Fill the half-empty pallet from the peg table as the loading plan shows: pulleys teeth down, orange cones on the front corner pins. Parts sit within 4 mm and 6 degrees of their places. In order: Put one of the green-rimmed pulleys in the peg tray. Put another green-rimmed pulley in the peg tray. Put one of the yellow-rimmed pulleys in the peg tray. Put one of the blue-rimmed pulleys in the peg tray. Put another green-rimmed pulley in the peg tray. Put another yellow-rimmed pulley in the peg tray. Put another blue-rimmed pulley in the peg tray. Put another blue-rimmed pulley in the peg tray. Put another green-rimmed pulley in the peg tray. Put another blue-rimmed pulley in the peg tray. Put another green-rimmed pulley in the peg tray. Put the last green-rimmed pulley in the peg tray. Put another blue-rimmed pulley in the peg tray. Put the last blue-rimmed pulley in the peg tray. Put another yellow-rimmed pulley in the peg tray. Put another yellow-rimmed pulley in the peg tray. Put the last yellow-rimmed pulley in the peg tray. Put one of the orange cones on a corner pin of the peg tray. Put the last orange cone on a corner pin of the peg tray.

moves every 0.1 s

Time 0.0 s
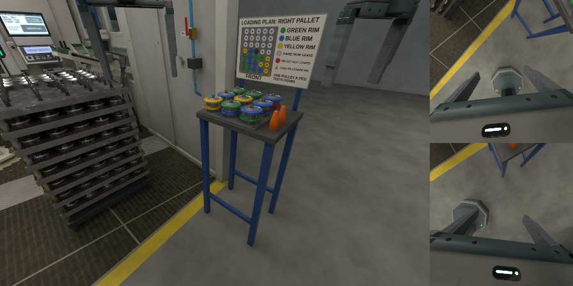C532 R584526356499600500596501527128e625480284 L464521353500600500596500527128e417492294

R499499499 L499499498
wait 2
Re501497502 L500500499e498499502
R499499498 Le497497503
Re504493502 Le494495503
Re505492502 Le493494503
Re505491503 Le492493504
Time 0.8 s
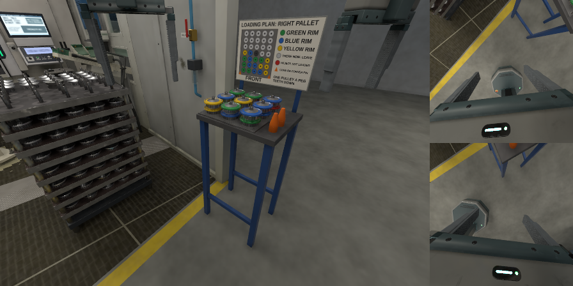C532 R584529355499600500596501527128e626481284 L464524353500600500596500527128e415494294

Re506489503 Le490492504
R500500499e507487503 Le489491504
Re507486504 Le489489504
Re508485504 L499500498e489488504
Re508484504 Le488488505
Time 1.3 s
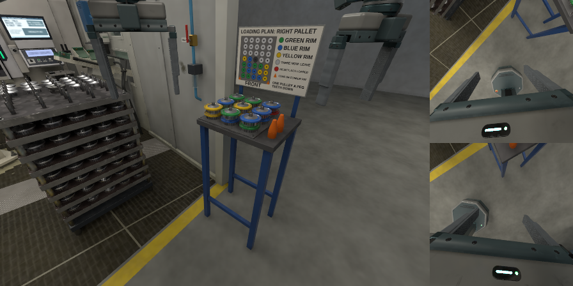C532 R584537355500600500596500527128e629484284 L464533353500600500596500527128e411497295

Re508483505 Le488487505
Re508482505 Le489486505
Re508482505 Le490486505
Re507482506 Le490486505
R499499498e507482506 Le491487505
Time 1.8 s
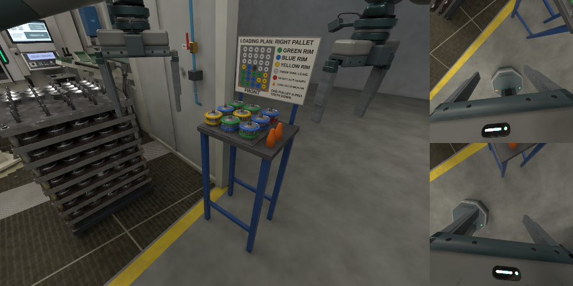C532 R584548355500600500596500527128e632488285 L464544353500600500596501527128e406503297

Re506482506 Le491487505
Re506482506 Le492487505
Re506482507 Le492487505
Re506482507 L499499499e492487505
Re505482507 Le493487505
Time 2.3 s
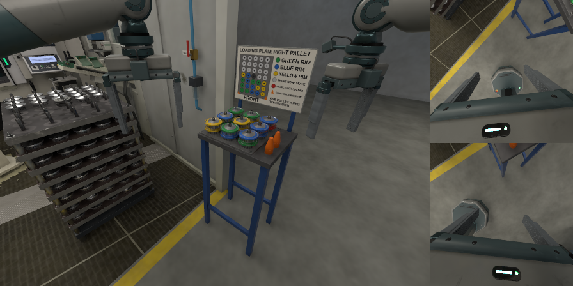C532 R584559355500600500596500527128e635492287 L464555353500600500596500527128e402508298

Re505482507 Le494487505
Re505482507 Le494487505
R499498499e504482508 Le494486505
Re504483508 Le495487505
Re503485507 Le496490504
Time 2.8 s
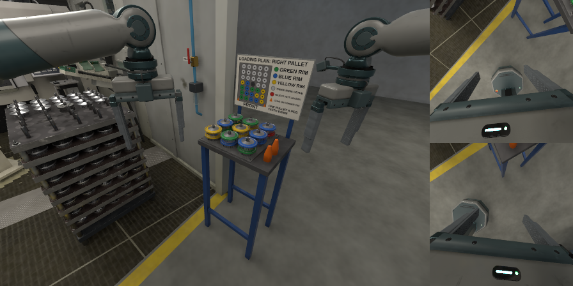C532 R584570355500600500596500527128e637496289 L464566353500600500596500527128e399513300

R499498498e502488506 L499498498e497492504
Re501490505 Le498494503
hold
Re500494504 Le500496502
hold
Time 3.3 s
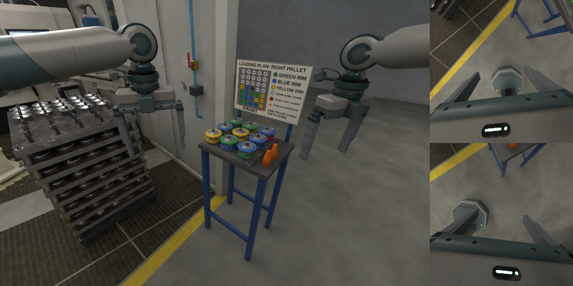C532 R584576355500600500596500527128e638498290 L464572353500600500596500527128e398516300

hold
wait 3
R500498499
R501498498
R503498498501501500500
R505498498
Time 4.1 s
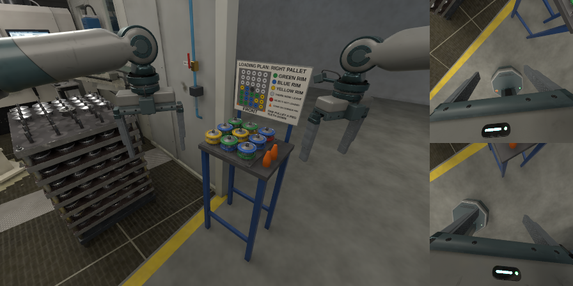C532 R584577355499600500596501527128e639498290 L464573353500600500596500527128e398517300

R508498497501502501500
R510498497501502501500e506503494
R512498496501503502500e508504492
R514498496501503501500e509504490
R515499495501504502500e511507489
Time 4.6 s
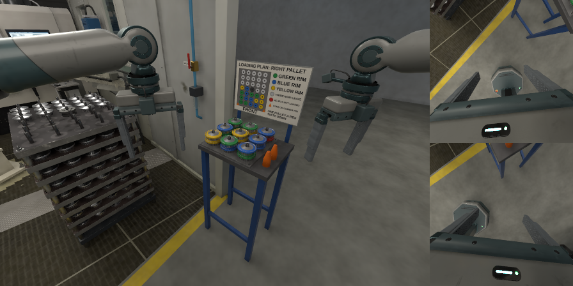C532 R589577354498600501597502524128e642501286 L464573353500600500596500527128e398517300

R517499494501504502500e512510488
R518500494502504502500e514512486
R518501493502504503500e515514486
R518502493502505503500e515516486
R518504492501505504500e516518486
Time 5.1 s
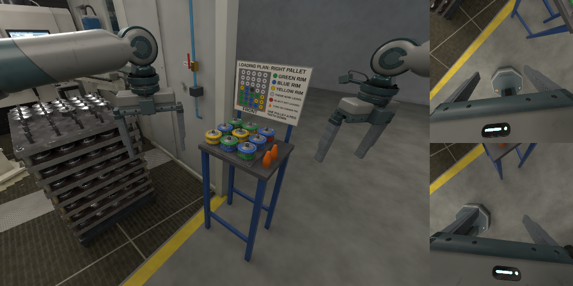C532 R596578353494600504598506519128e648506280 L464573353500600500596500527128e398517300

R518506492501505504500e516520486
R517507492501504504500
R515509492501504504500
R513510492501503505500
R511512493501503505500
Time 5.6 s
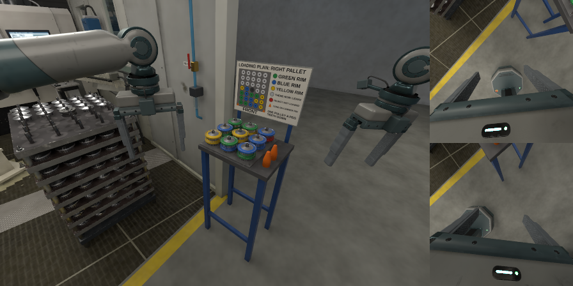C532 R602581350488599506598512513128e656516273 L464573353500600500596500527128e397517300

R508514494500502506500e515533492
R505515494500502506500e513534495
R502516495500501506500e512536498
R499517497500500506500e511537500
R495517498500499506500e509539505
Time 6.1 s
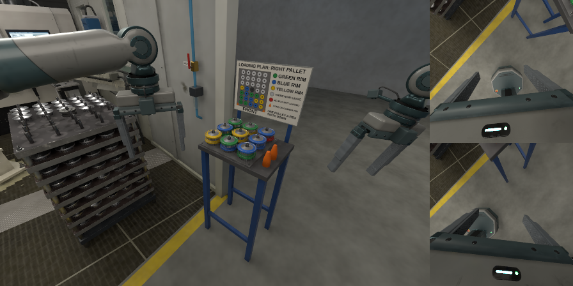C532 R605587349479598507597520511128e661529270 L463573353500600500596500527128e397517300

R491518499500498506500e508541507
R487517501501498506500e505540511
R483517503501497505500e503540515
R479515504501496505500e501539518
R476514505501494505500e498538523
